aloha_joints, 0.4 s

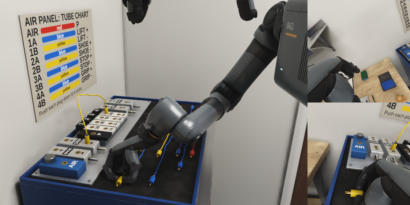R joints 26 16 -55 97 -4 -79 105, 557 36 -1, 13 39 -91, 85 -52 -9, 2, tips 17 31 107, 25 55 109, 6 44 72, -13 40 64. L joints 71 128 -44 114 -63 73 -164, 421 332 441, 0 0 -100, -100 0 0, 96, tips 17 13 122, 29 -106 123, 6 -107 125, -18 -107 121. Torso joints 796. Base. Camera 460 652 453, 1 -94 -35, -100 -1 0
[1.244, 2.233, -0.773, 1.985, -1.106, 1.272, -2.869, 1.00, 0.017, 0.013, 0.122, 0.029, -0.106, 0.123, 0.006, -0.107, 0.125, -0.018, -0.107, 0.121, 0.458, 0.282, -0.962, 1.691, -0.062, -1.386, 1.826, 0.02, 0.017, 0.031, 0.107, 0.025, 0.055, 0.109, 0.006, 0.044, 0.072, -0.013, 0.040, 0.064, 0.796, 0.000, 0.000, 0.000]

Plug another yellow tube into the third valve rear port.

[1.243, 2.232, -0.773, 1.985, -1.107, 1.272, -2.869, 1.00, 0.017, 0.013, 0.122, 0.029, -0.106, 0.123, 0.006, -0.107, 0.125, -0.018, -0.107, 0.121, 0.458, 0.282, -0.962, 1.691, -0.063, -1.385, 1.826, 0.00, 0.017, 0.035, 0.107, 0.025, 0.052, 0.108, 0.006, 0.044, 0.069, -0.013, 0.040, 0.062, 0.796, 0.000, 0.000, 0.000]
